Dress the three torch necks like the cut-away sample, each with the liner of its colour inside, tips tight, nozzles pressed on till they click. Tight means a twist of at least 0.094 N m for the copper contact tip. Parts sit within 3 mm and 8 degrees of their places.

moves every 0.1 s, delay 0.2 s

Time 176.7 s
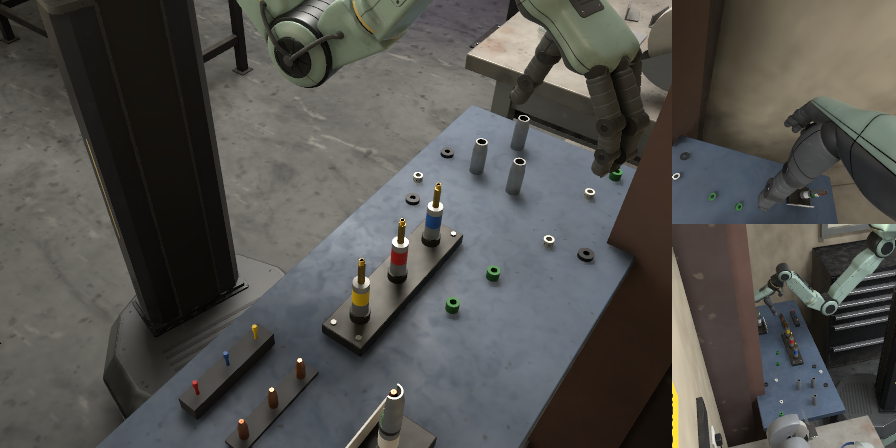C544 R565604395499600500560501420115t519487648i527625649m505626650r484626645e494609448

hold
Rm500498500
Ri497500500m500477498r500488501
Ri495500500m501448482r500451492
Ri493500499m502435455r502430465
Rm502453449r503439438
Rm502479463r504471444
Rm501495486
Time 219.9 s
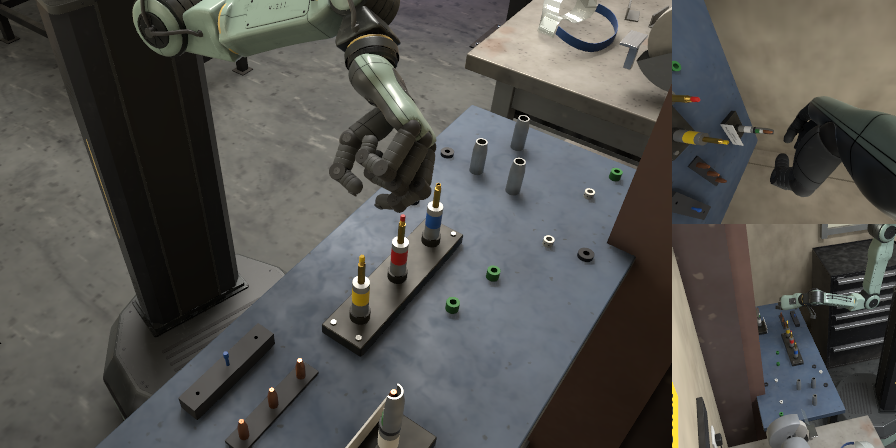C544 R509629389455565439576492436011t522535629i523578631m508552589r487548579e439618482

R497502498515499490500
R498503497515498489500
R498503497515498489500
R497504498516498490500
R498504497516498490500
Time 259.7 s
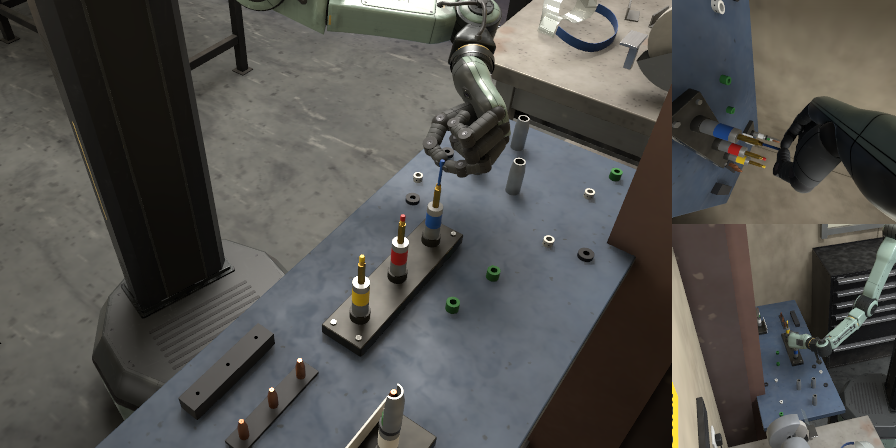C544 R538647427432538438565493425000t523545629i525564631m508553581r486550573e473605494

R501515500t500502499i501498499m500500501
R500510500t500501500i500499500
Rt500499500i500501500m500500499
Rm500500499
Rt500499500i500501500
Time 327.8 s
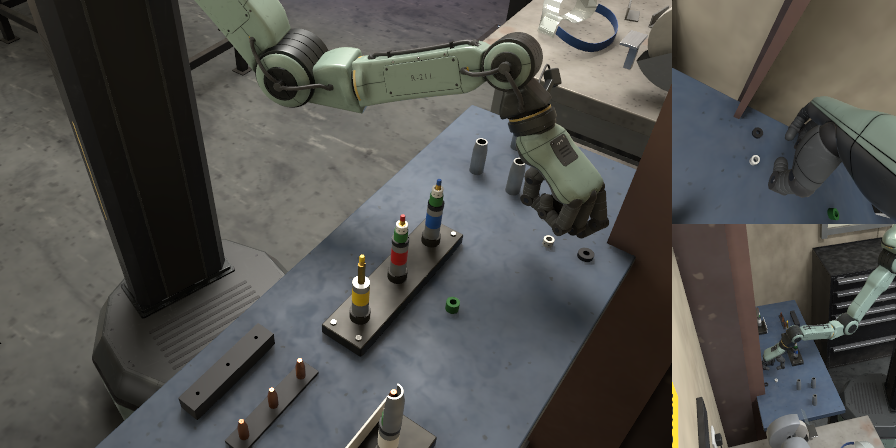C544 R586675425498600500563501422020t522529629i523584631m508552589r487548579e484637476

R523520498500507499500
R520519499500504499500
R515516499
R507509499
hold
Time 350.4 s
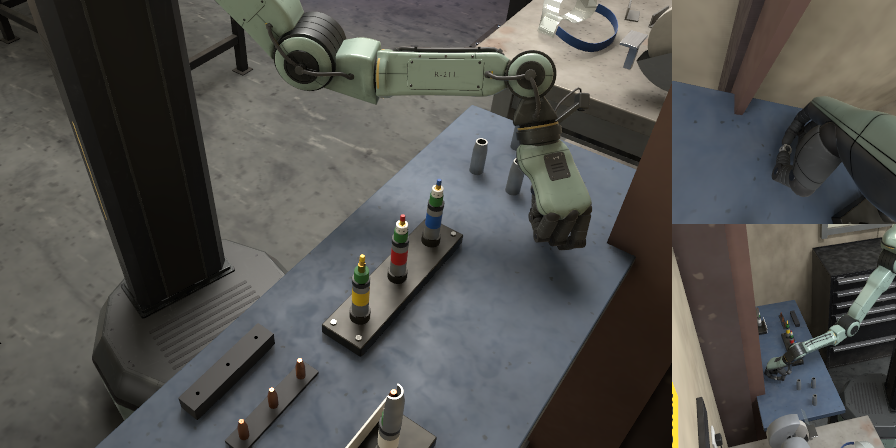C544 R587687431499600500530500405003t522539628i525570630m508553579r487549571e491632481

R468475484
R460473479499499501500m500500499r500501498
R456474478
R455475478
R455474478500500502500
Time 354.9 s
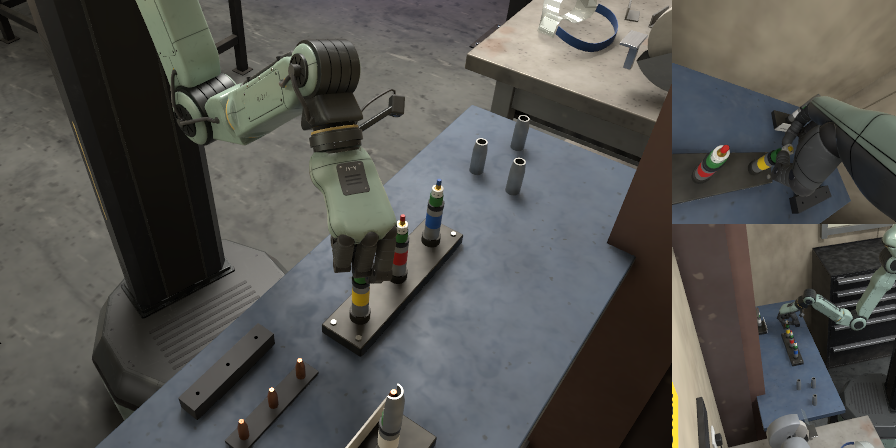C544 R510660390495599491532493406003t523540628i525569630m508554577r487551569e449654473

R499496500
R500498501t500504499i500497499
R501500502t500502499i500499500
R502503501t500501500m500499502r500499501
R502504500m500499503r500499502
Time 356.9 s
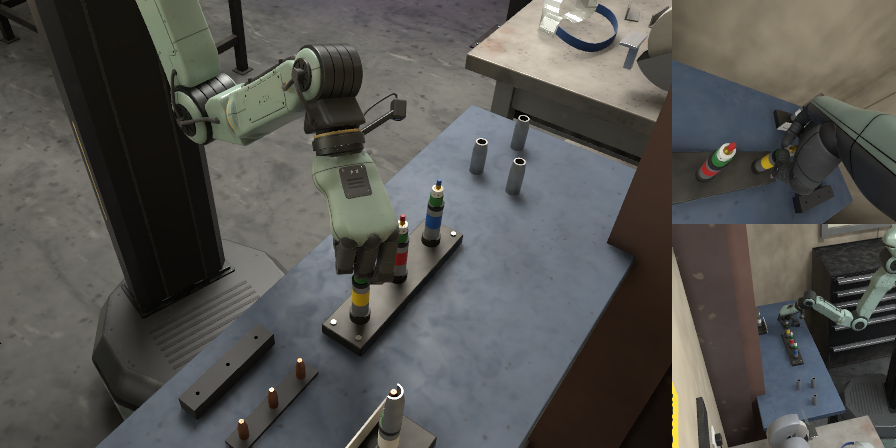C544 R511662391495599491533493406000t523542628i525566630m509554576r487551568e448654474

R498499499t500504499i501496499
R498497499t500501500i500499500
R498493499t500499500i500500499
R498489500i500501499
R498491500t499499499
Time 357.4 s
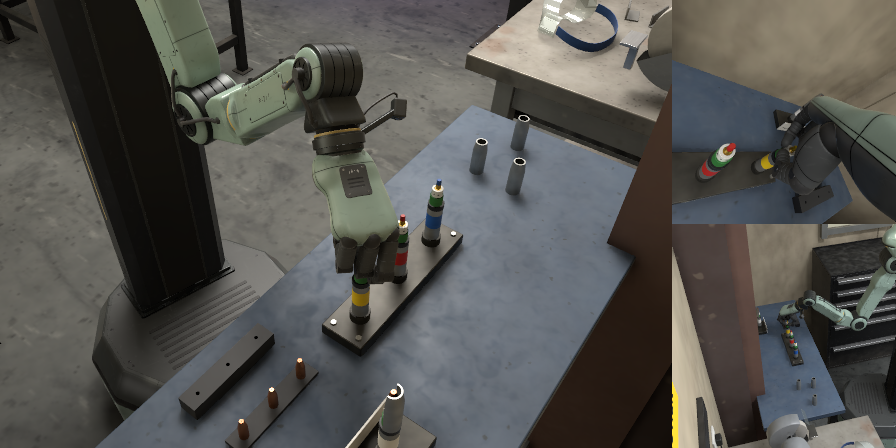C544 R511661391495599491533493406000t524542629i525567630m509554576r487551567e449654473

Ri500501500
Rt499497500i499503500
Rt499493500i498509500m500499504r500499504
Rt499489500i498514500m500499508r500497507
Rt500492501i499510500m500498509r500497508
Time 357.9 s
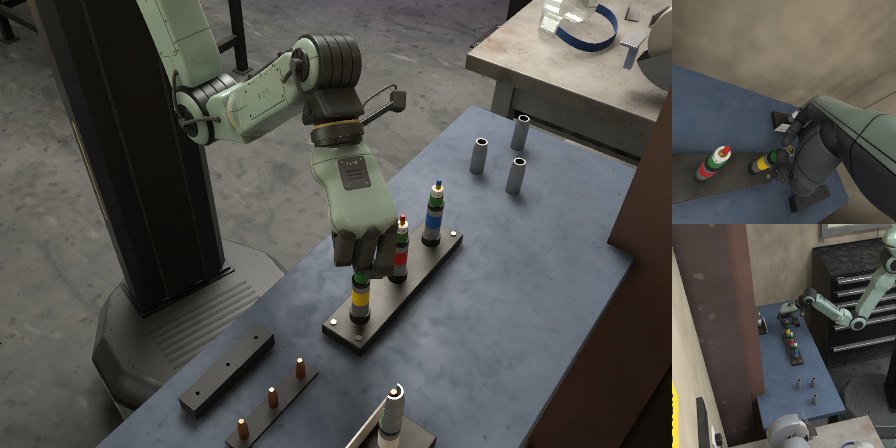C544 R510658391495599491532493406003t523540628i525569630m509554576r487551567e450653472

R500500500t500498500i500504500m499500507r500499507
Rm499500505r500500505
Rm500501504
Rr500500502
hold
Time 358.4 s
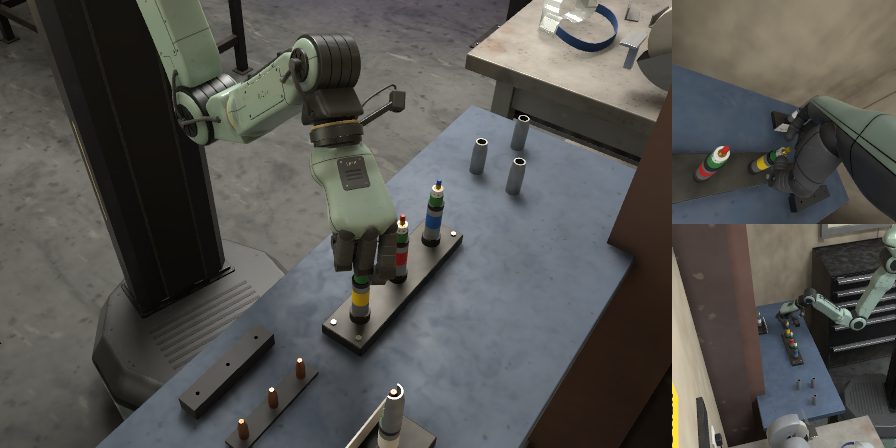C544 R510658390495599491532493406016t523532628i523581630m508552587r487549578e450653472

hold
R500491500
R500483500
R500481499
R499485500
R499491500
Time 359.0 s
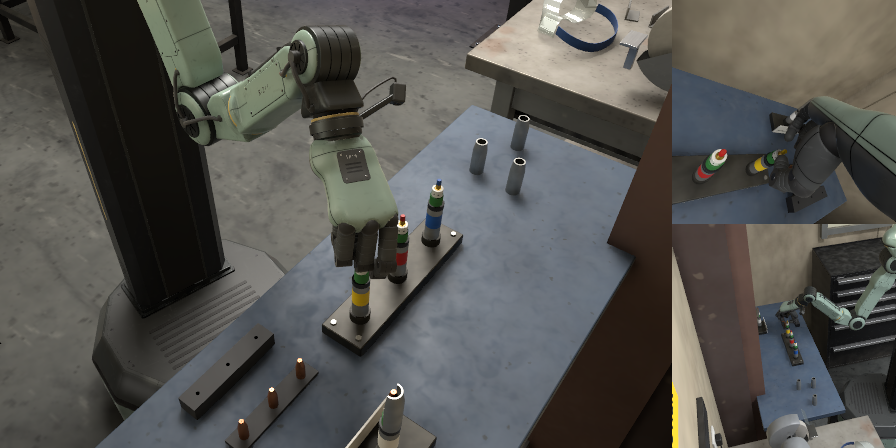C544 R510655390495599491532493406016t523532628i523581630m508553589r487549579e451652471

hold
R500500500
hold
R500499500
R500497500e500496500
R500492500e499491500
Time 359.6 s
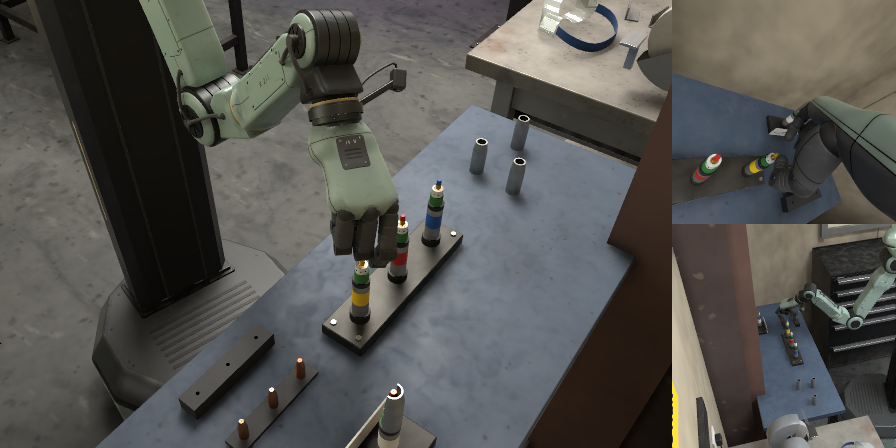C544 R510650390495599491532493406016t523532628i523581630m508553589r487549579e453651469

R500486500e499485501
R500481500e500481500
R500476500e501479499
R500474500e502478498
R500476500e501478499
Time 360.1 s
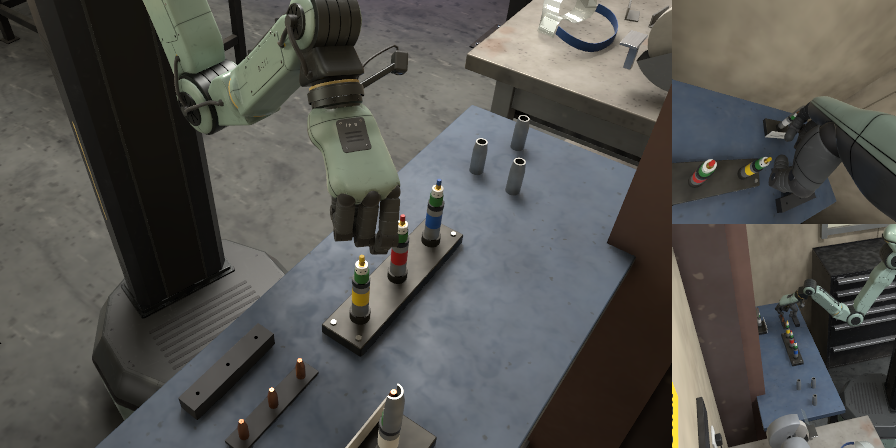C544 R510643390495599491532493406016t523532628i523581630m508553589r487549579e453645469

R500478500e500479500
R500479500e500479500
R500479500e500479500
R500479500e500479500
R500479500e500479500
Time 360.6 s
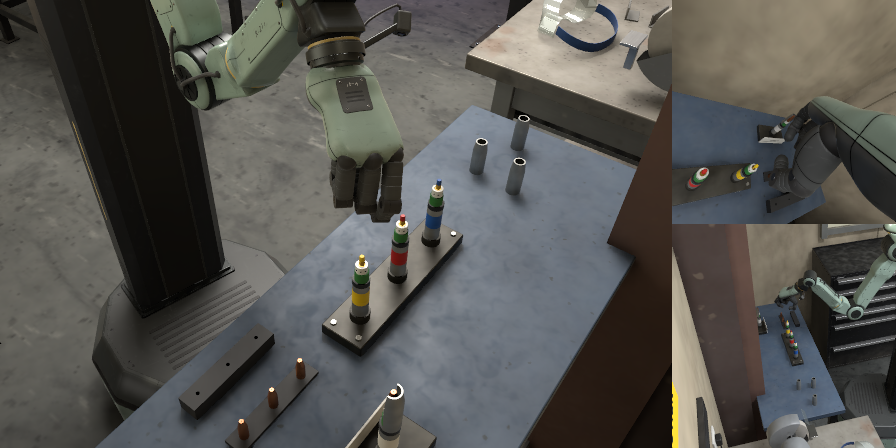C544 R510630390495599491532493406016t523532628i523581630m508553589r487549579e453633468

R500479500e500479500
R500480500e500480500
R500481500e500481500
R500481500e499481500
R500481500e499480501
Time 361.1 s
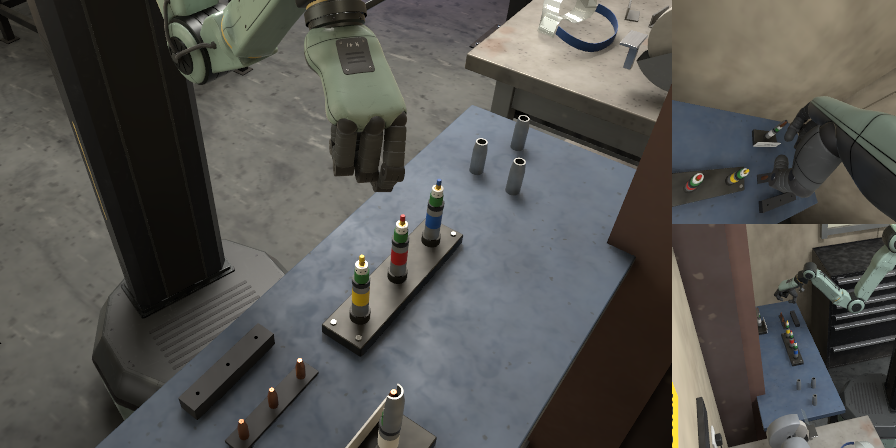C544 R510619390495599491532493406016t523532628i523581630m508553589r487549579e453622468

R500480500e499479501
R500480500e499479501
R500483500e498480502
R500488500e497484503
R500494501
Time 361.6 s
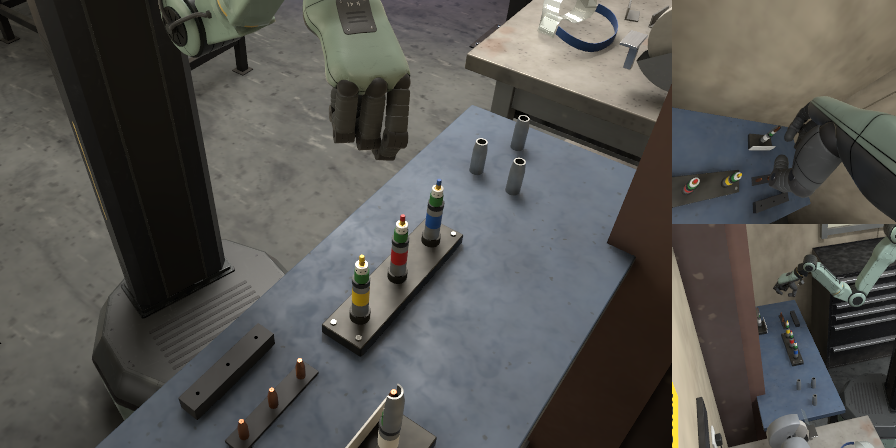C544 R510608390495599491532493406016t523532628i523581630m508553589r487549579e453610468

hold
R500499500
hold
hold
hold
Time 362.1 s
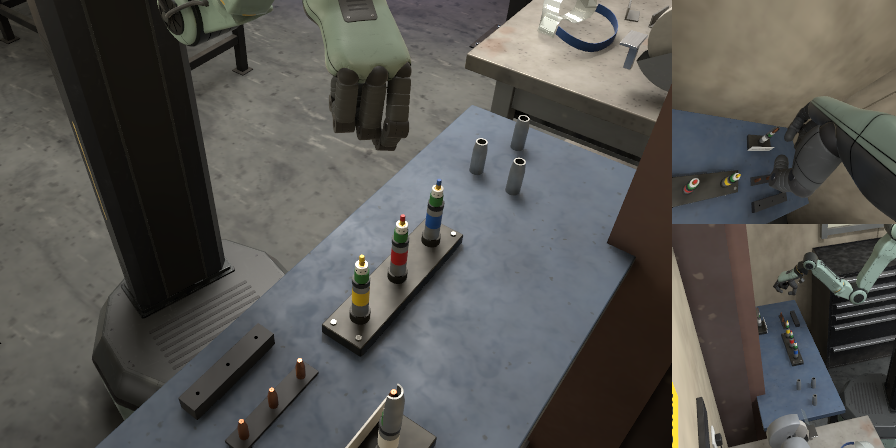C544 R510606390495599491532493406016t523532628i523581630m508553589r487549579e453606469

Rt500499503i499501504m499500502
Rt500492512i499511514m499502516
Rt499476520i501529520m498515540
Rt499467517i506538514m499551554
Rt500465507i508530504m501562542
Rt498477500m502555519
Ri503505499m502529503
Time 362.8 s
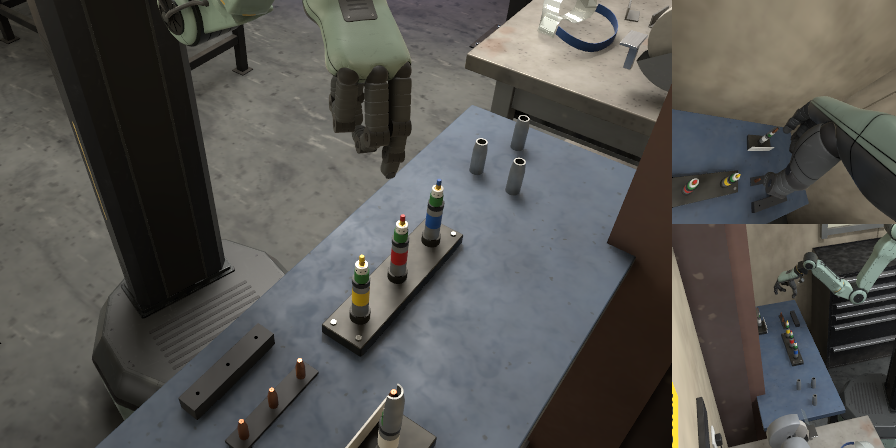C544 R510605390495599491532493406076t522504649i526616651m506582641r487549579e453606469

Rt498496499m501513500
Rt499500500i501500500m501500500
R496505496500499500500t499504501i500493501m500494500
R490514490501496500500t500508501i500490501m500489500
R486525486501493499500t500510501i500488500m500489500
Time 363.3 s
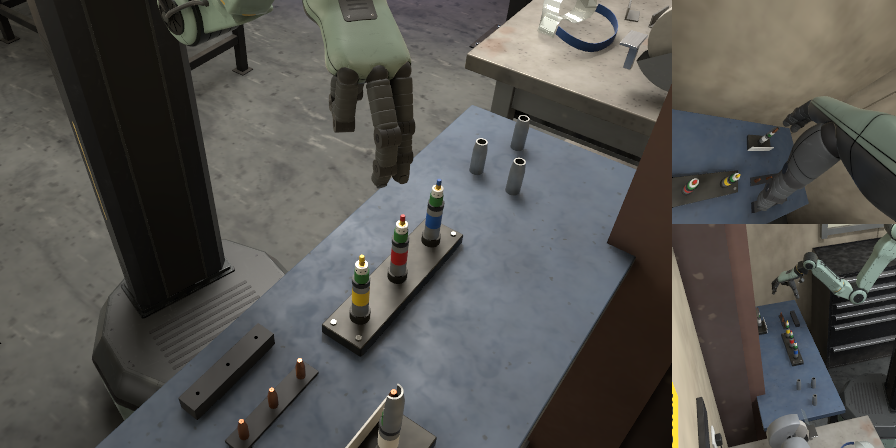C544 R510606390495599491533493406115t520487648i531624649m509623650r487549579e453606469

R484536484502491499500t500511500i500489500m500489500
R484543486502489499500t500510500i500490500m500489500
R486545488502488499500t500511500i500490500m500489500
R487547489501488499500t500511500i500489500m500489500
R487548489501488499500t500511500i500489500m500489500
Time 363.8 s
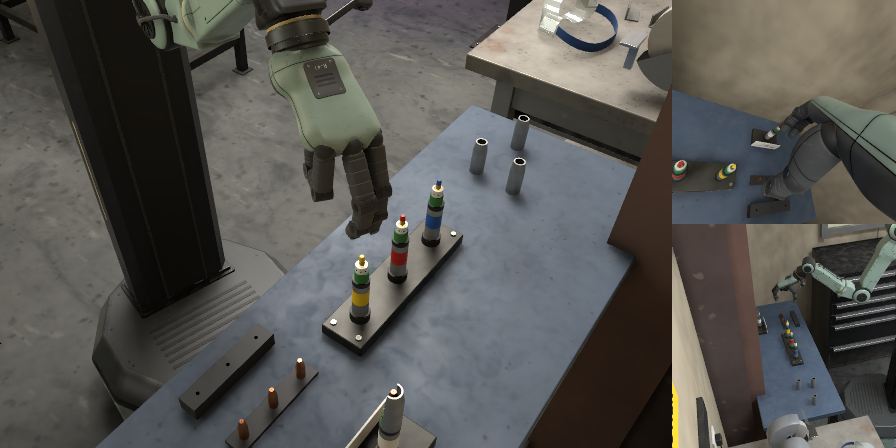C544 R502623383497600494548497412084t520503649i530606650m508605650r487549579e444609471

R487548488502488499500t500510500i500489500m500489500
R487548488502488499500t500510500i500489500m500489500
R488546488501489499500t500510500i500489500m500489500
R488545487501489499500t500510500i500489500m500489500
R488543487501488499500t500510500i500495500m500495500
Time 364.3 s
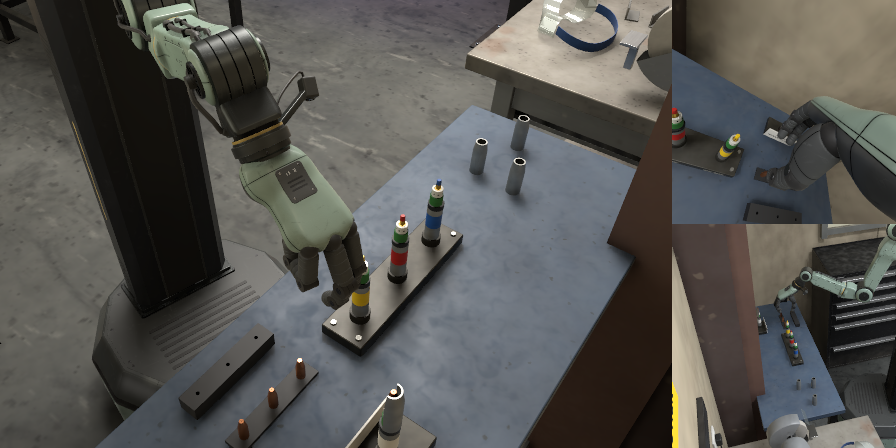C544 R495649377498600498566500425050t520519649i530589650m508588650r487549579e436611473

R488541488501489499500t500510500i500495500m500496500
R490535489501493500500t500502499m500497499
R492526490500497500500t500505499i500494499m500495499r500500497
R495516494t500502500i500499500m500499500r500500501
Rt500501500i500499500r500500501
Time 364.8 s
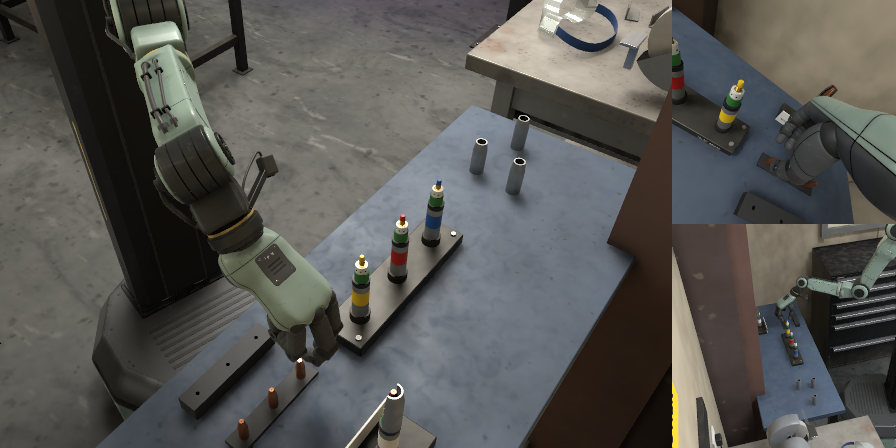C544 R490671370499600501578501438029t520531649i530579650m508578650r487549579e434609466

R500500500t500504500i500499500m500499500r500500499
Rt499500500i500501500m500501500r500500501
Rt500501500r500500501
R501505500
R501512502
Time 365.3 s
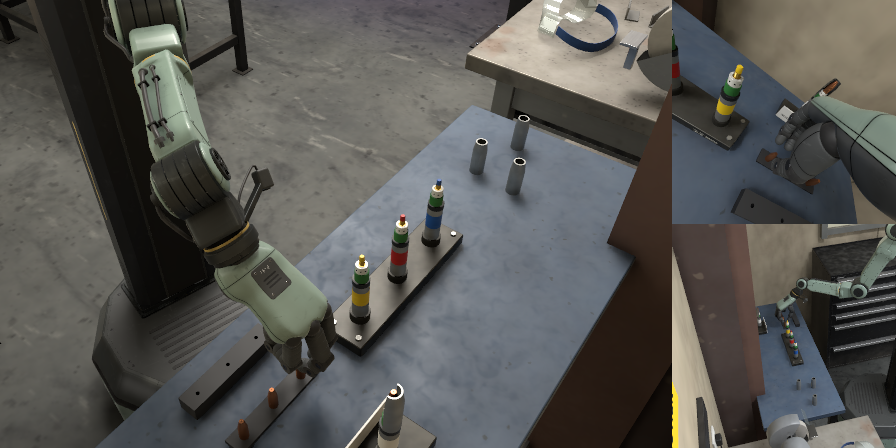C544 R489674369500600500578500438024t520534648i530577650m508577650r487548579e434609465

R501517502
R500520501
R500517500t500503500i500496500m500496500
R500509500t500504500i500495500m500495500
Rt500504500i500495500
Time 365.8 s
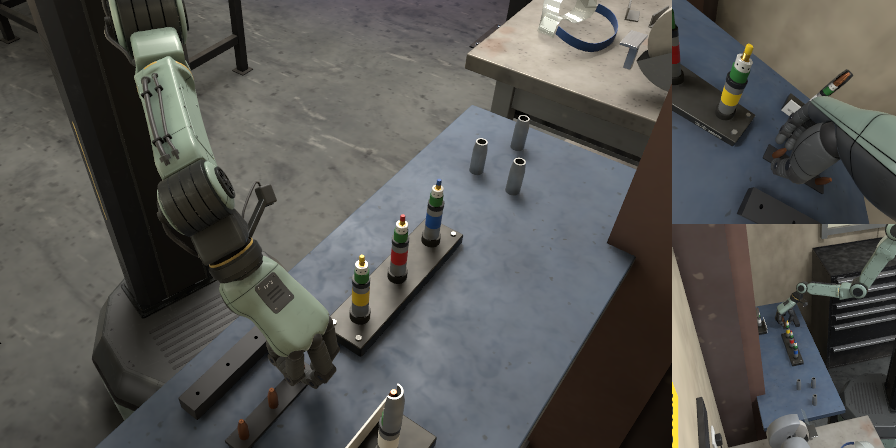C544 R489682370499600501579501438025t520534648i531578650m508578650r487549580e435608464

Rt500504500i500495500m500495500
Rt500503500i500495500m500495500
Rt500503500i500495500m500495500
Rt500504500i500495500m500495500
Ri500495500m500495500
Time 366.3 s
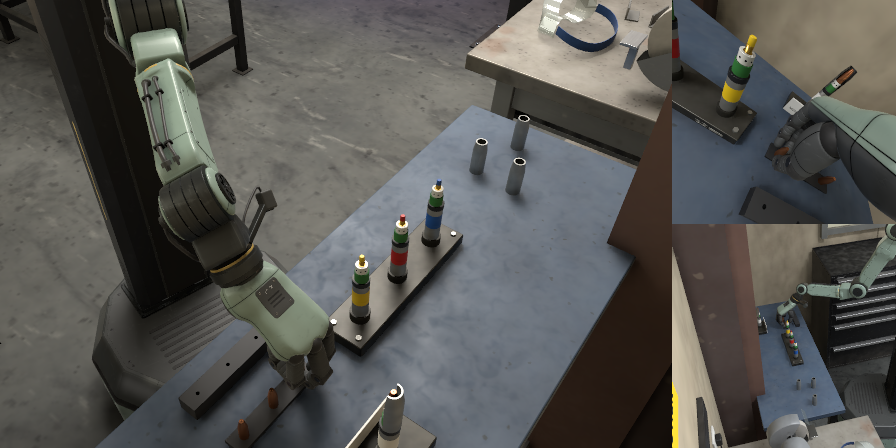C544 R489683369500600500578500438011t520540648i531570650m508570650r487549580e435608464

Rt499504500i500494500m499500500
Rt500501499i500499499m499498499
R500499500t500505498i499499499m499497498r500500498
R500496500t501506498i499499499m500495498r500500496
R500491500
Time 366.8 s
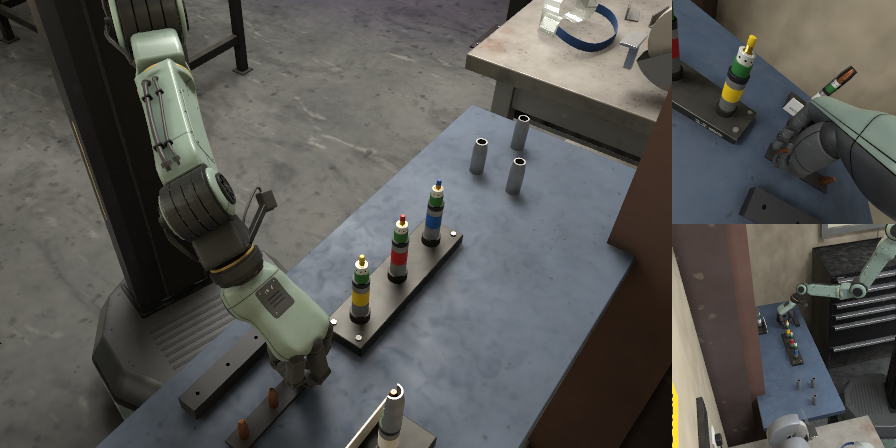C544 R489683369500600500578500438005t520543648i531565650m508568650r487549580e435608464

R500488500i500497499r500500496
R500491500r500500497
R500496500t499505499r500500497
Rm500496498r500500497
hold
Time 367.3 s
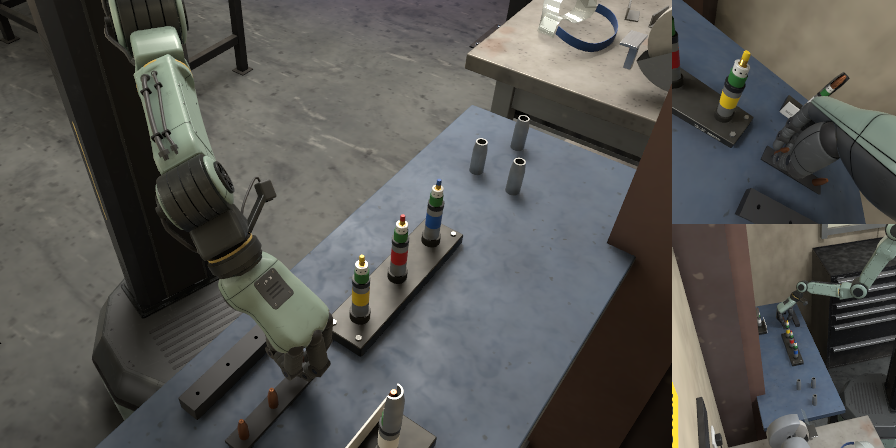C544 R489679369500600500578500438003t520544648i531565650m508567650r487549574e435609464

Rr500501497
R501491501500497500500
R501478501500493500500
R503468503500489500500t500506498m500495498r500501498
R505463506500484500500
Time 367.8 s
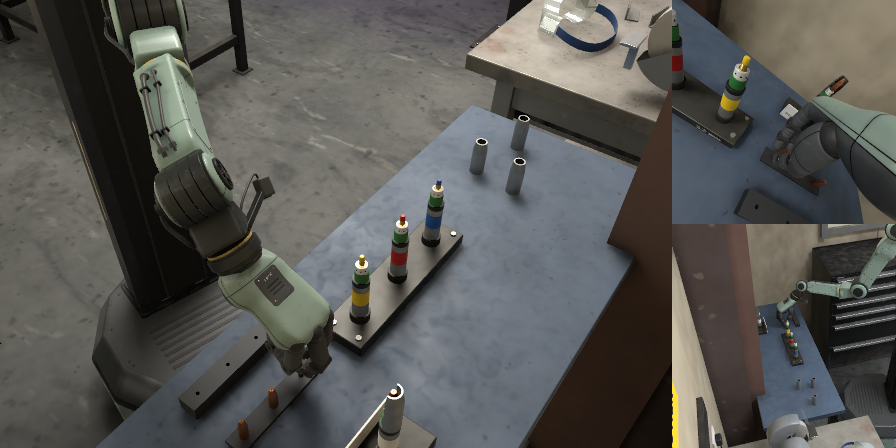C544 R489676370500600500580500441003t520544648i531565650m508567650r487550570e434609464

R507462509501482500500t500507498i499497499r500501498
R510462512501481500500t499508498m499494498r500501499
R515464516501481500500
R519467520501481500500
R522472524501481500500t500508497i499496499r500501499
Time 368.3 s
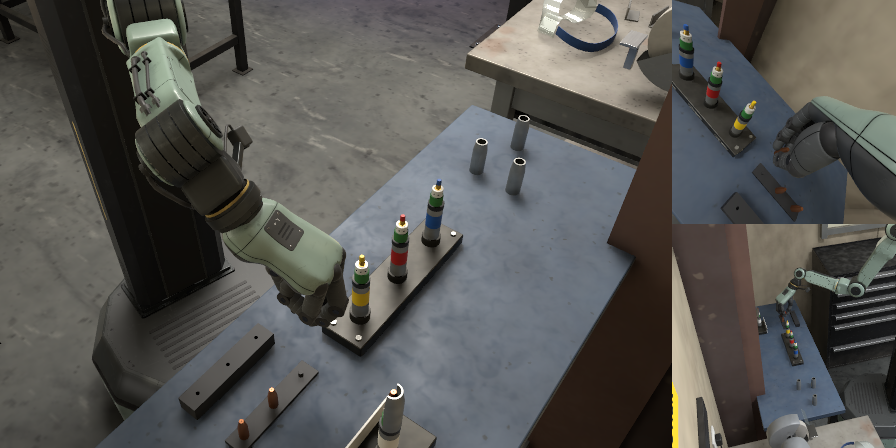C544 R493656374500600499595500468003t520544648i531564650m508567650r487551568e435607461

R525476526501481500500
R526481528501481500500
R525486529501481500500
R525492530501481500500
R527496532501481500500
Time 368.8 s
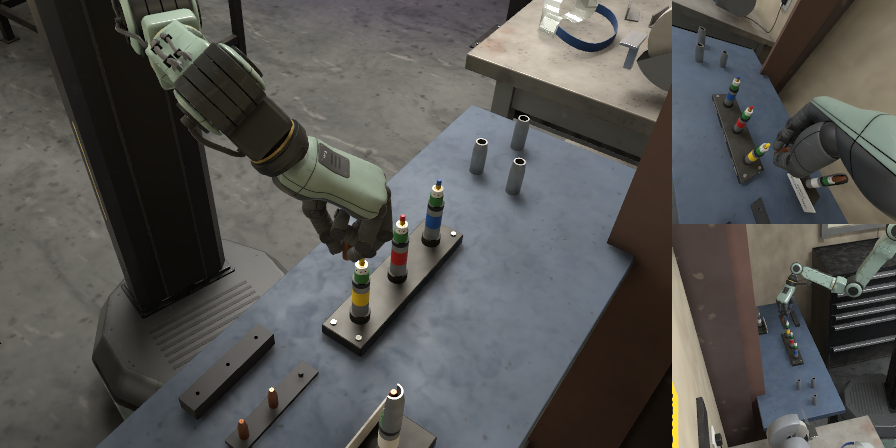C544 R506643388500600499600500503002t520544648i530564650m508567650r487552567e440605459

R527501532501481500500
R526505530501482500500
R523509526501487500500
R518511521501494500500
R510509513
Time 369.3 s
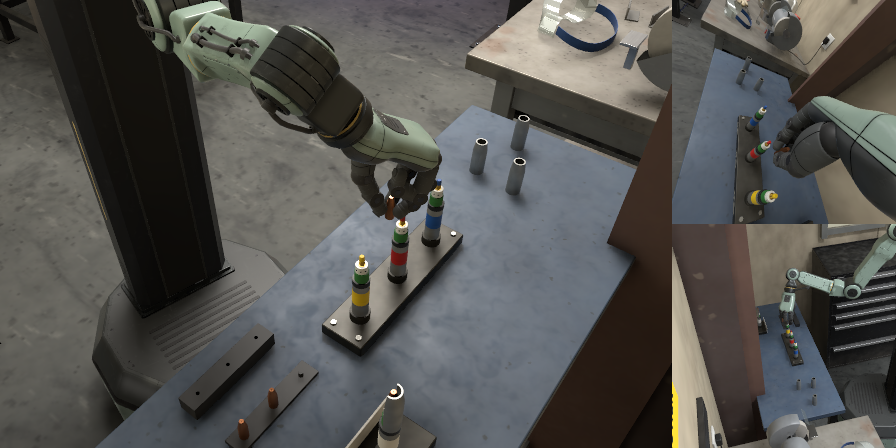C544 R520643405499600499593501537002t520544648i530564650m508567650r487552567e448604459

R503504505t499505499i500498499m500496498
Rr500500501
hold
hold
R501504500
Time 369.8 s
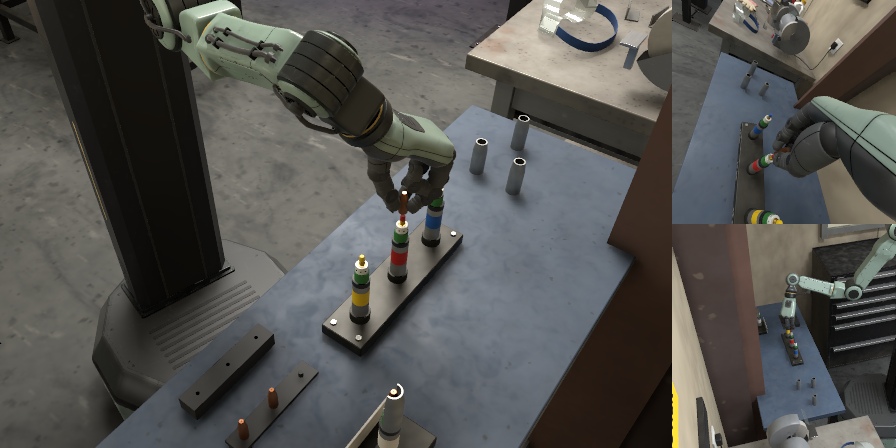C544 R523646409499600500592501539003t520544648i531564650m508567650r487552567e449604461

R501510501
R501511501
R501507499
R501503499
R501501501
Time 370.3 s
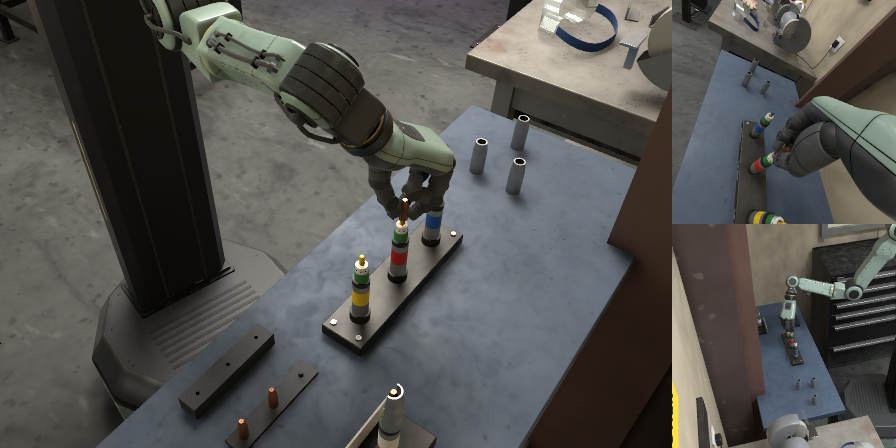C544 R524650409499600500592501539003t520544648i531564650m508567650r487552568e449605462

R500501502
R499501501
R498502500
R499502499
R500502499t499507498m500495498
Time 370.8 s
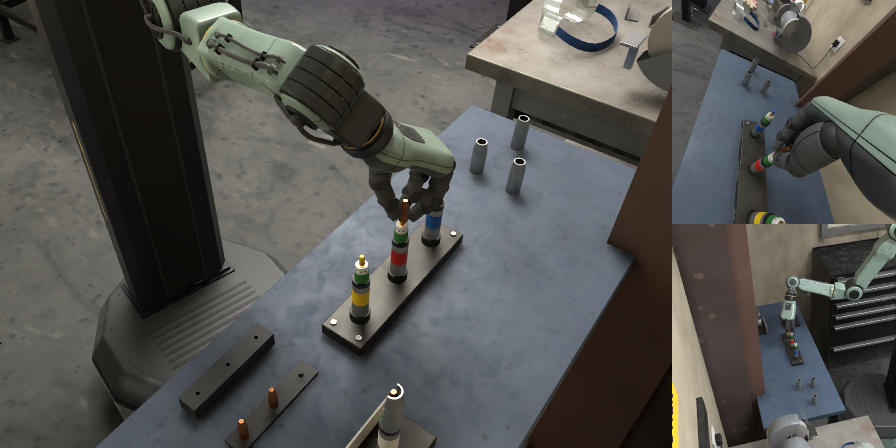C544 R524650410499600500592501539002t520544648i531564650m508567650r487552568e449605462

R501503499i499498499
R501504500t499509497i499497499m500494497
R500503500t500508497r500500499
hold
hold
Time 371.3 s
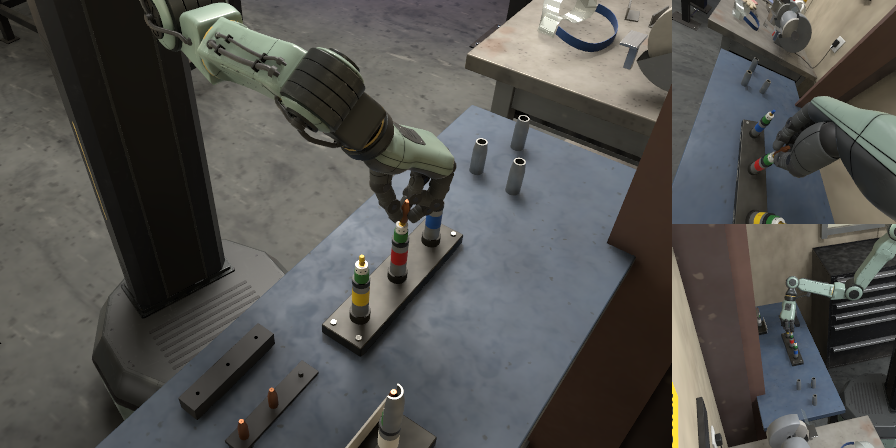C544 R524650409500600500592500539002t519545648i531564649m508566650r487552568e449605462

hold
R500498500
R501495500500500499500t500506498i499499499m500498499
R501495499502500496500i499498499
R500496499503500494500t501508498m500497499
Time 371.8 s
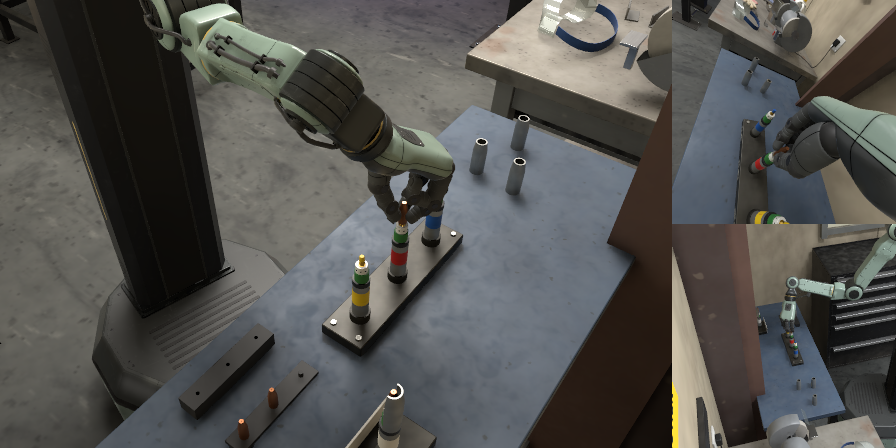C544 R524651409499600500592501539002t519544648i531564650m508565649r487552567e449605462

R501500499502500495500t501510498i499497499
R501505500t501506498m500498499
R500504501r500500501
R500503502t501507498
R499503501t501509498m500498499
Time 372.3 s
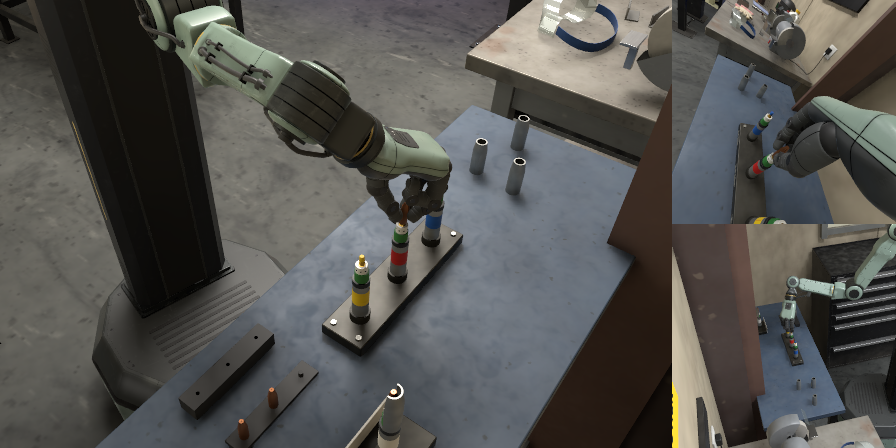C544 R524650409506600503592493539003t519543648i530565650m508565649r487552567e448605462

Rt501510497i499496499m500497499
R500503499r500500499
R501503499
R502503500i499495498
R502503501
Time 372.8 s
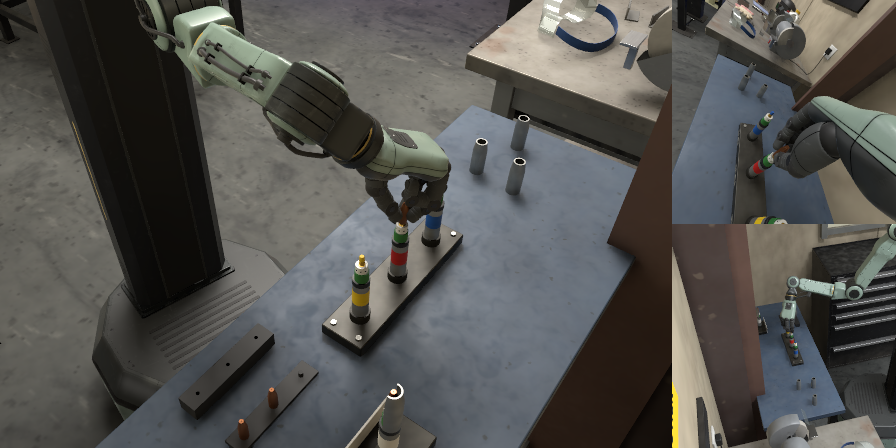C544 R524651409506600503592493539002t519544648i530565650m509565649r487552567e447605462

R501504501
R501505501
R500505501
hold
hold
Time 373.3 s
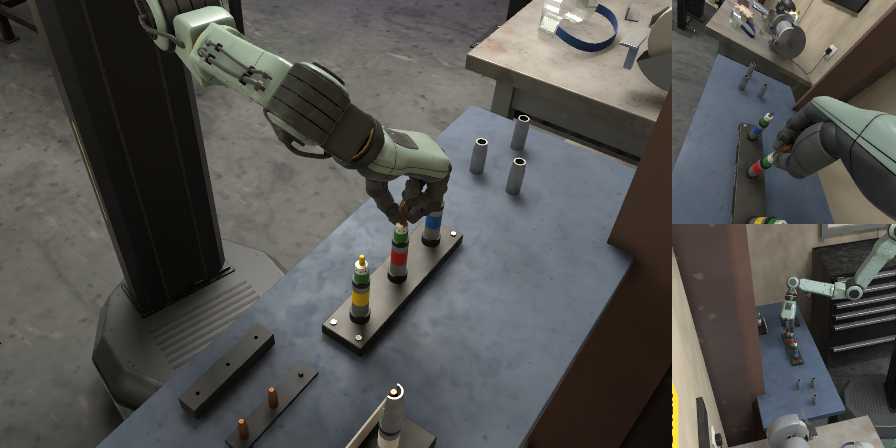C544 R524651409506600503592493539002t519543648i530564649m509564649r487552567e448605462

hold
R501504501501516501500t502513496i499495498m499497499
R501504501502533502500
R501503502502538501500t502514496
R502501502502536501500t502513496i499495498
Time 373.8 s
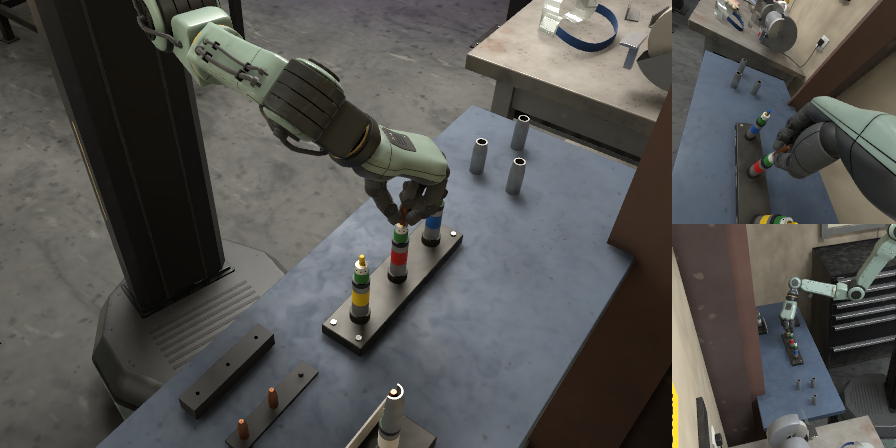C544 R524652409506600503597494523001t519544648i530564649m508564648r487552567e446606464

R502502502502534501500
R502502502502533501500
R503502502502532501500
R503502503501531501500t504513496
R503501503501530501500
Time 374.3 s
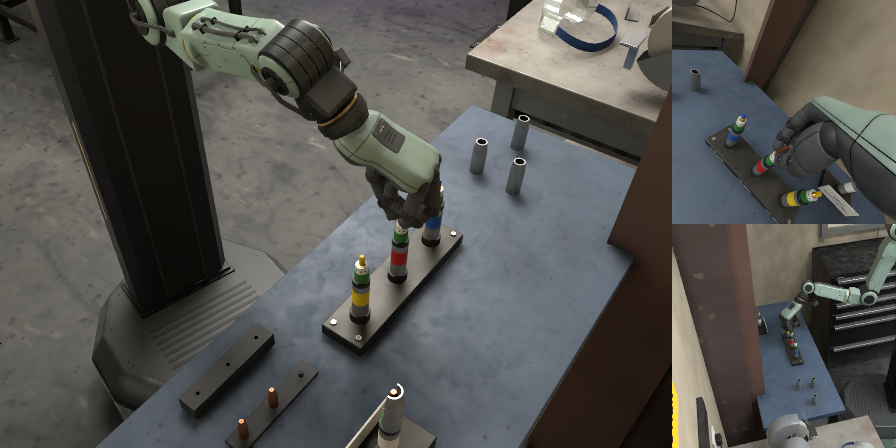C544 R524652410505600504591497459000t518544648i531564649m508564649r487552567e438612480

R503501502502530501500
R503502502502530501500t503512496m500496498
R503501502501530501500
R504501502502530501500
R504501502502531501500
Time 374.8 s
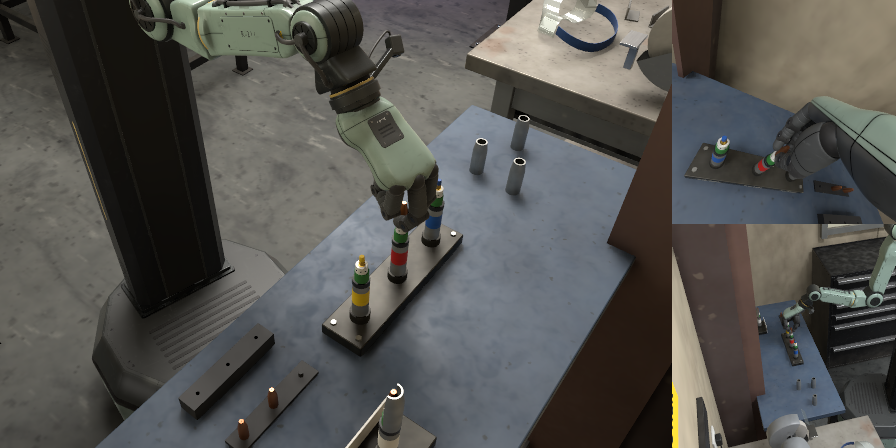C544 R524652410506600504554500416000t517545648i531564649m508564649r487552567e437614486

R504501502502532501500
R505501502502533501500
R505501502503536501500
R505501502503539502500
R505501501503541502500
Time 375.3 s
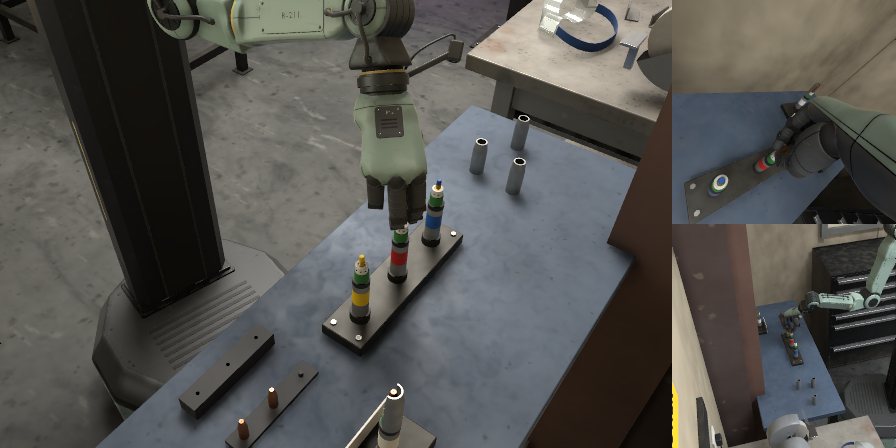C544 R524652410506600504496504400000t517545647i531564649m508565649r487552567e445612485

R505501500503542502500
R505501500503541502500t503510497
R505501500502534501500t503506499i499498499m500497499r500499503
R503501500502524501500t502498501i500503500m500503500r500498506
R501501499502513500500t502493502i500507501m501507501r500497511
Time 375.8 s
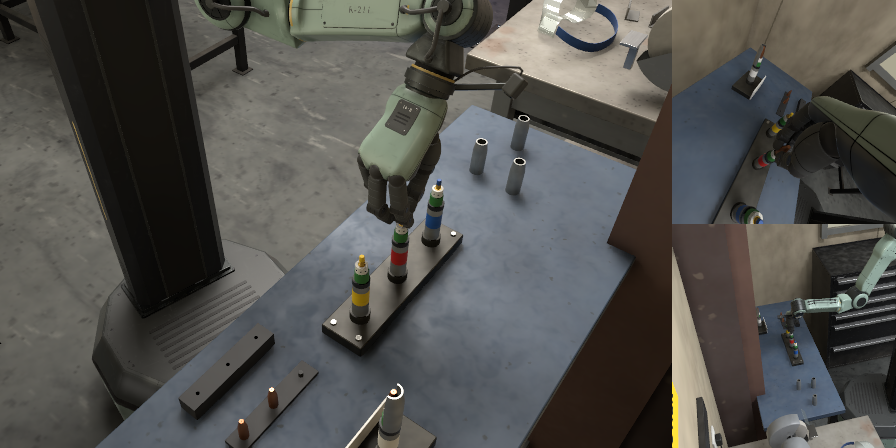C544 R525652410506600503428507431000t517547647i531565649m508566649r487552567e465603476

R499501499501501500500t502492501i500507500r500498509
R498501500499483499500t501494501i499506500m501506501r500499506
R498500501498467499500i500502500m500504500r500500503
R498499501497460499500m500501500
R498499501497458498500i500499500m500499500
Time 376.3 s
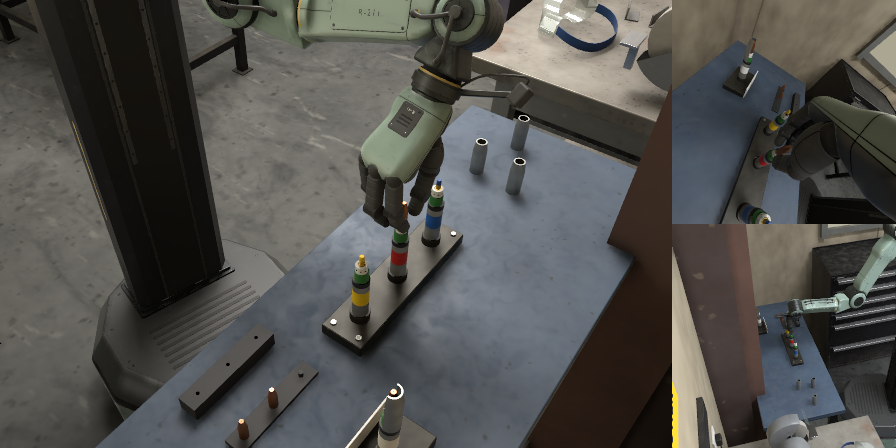C544 R525653410507600504430508429015t520539649i531573650m508573650r487549579e467602474

R498501501497459498500t500501500
R499501500497461498500
R499500499497463498500
R498500500497465498500
R498500500498467498500
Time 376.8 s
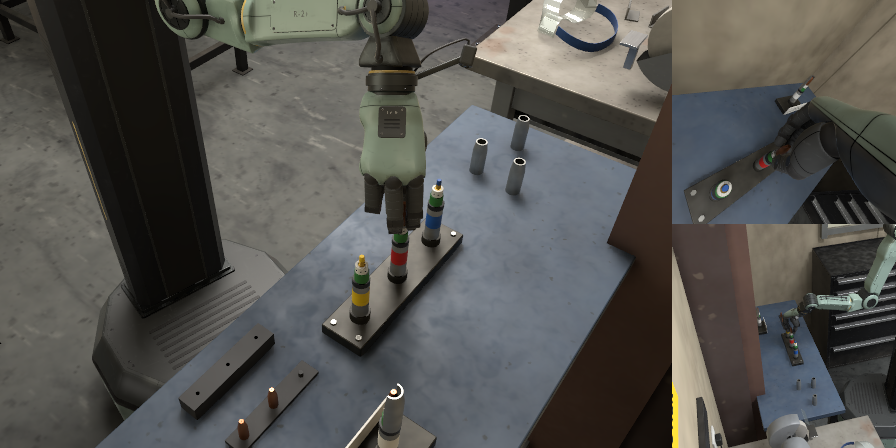C544 R525652410505600504498505400015t520539649i531573650m508573650r487549580e448611484

R499500500498469498500
R500500499498470498500
R499500499498470498500
R499499499498470498500
R499500499499470498500
